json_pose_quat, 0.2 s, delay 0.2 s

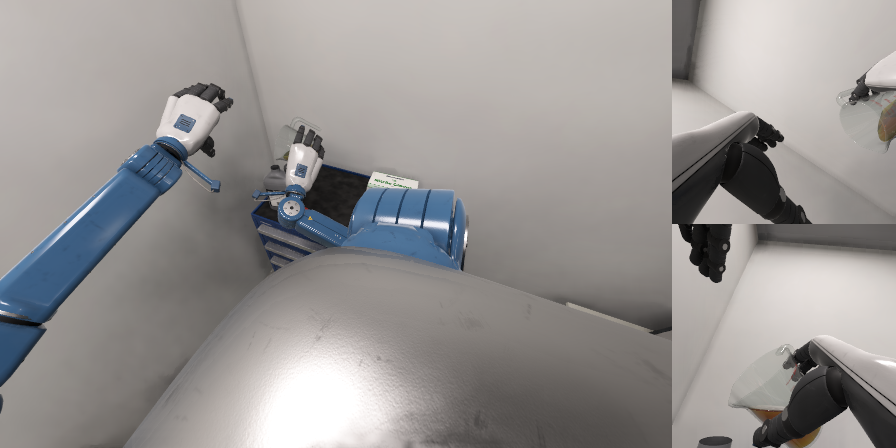R 512 -703 266, 49 -83 -26, -23 -41 88, 113, tips 29 1 179, 29 140 179, -4 129 184, -30 121 175, -49 105 159. L 674 -538 392, 49 -71 -50, 16 64 -75, 136, tips 21 15 175, 30 -149 177, 6 -149 178, -18 -150 173, -40 -147 146. Camera 89 -77 713, 26 -60 -76, -92 -40 0
{"right": {"position": [0.512, -0.703, 0.266], "rotation": [0.541, 0.793, 0.045, 0.275], "gripper": 0.113, "thumb": [0.029, 0.001, 0.179], "index": [0.029, 0.140, 0.179], "middle": [-0.004, 0.129, 0.184], "ring": [-0.030, 0.121, 0.175], "little": [-0.049, 0.105, 0.159]}, "left": {"position": [0.674, -0.538, 0.392], "rotation": [0.266, -0.036, 0.865, -0.423], "gripper": 0.136, "thumb": [0.021, 0.015, 0.175], "index": [0.030, -0.149, 0.177], "middle": [0.006, -0.149, 0.178], "ring": [-0.018, -0.150, 0.173], "little": [-0.040, -0.147, 0.146]}}

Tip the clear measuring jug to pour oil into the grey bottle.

{"right": {"position": [0.514, -0.701, 0.267], "rotation": [0.556, 0.787, 0.067, 0.258], "gripper": 0.097, "thumb": [0.021, 0.039, 0.180], "index": [0.032, 0.133, 0.181], "middle": [-0.003, 0.125, 0.185], "ring": [-0.027, 0.111, 0.175], "little": [-0.047, 0.094, 0.159]}, "left": {"index": [0.030, -0.148, 0.177]}}
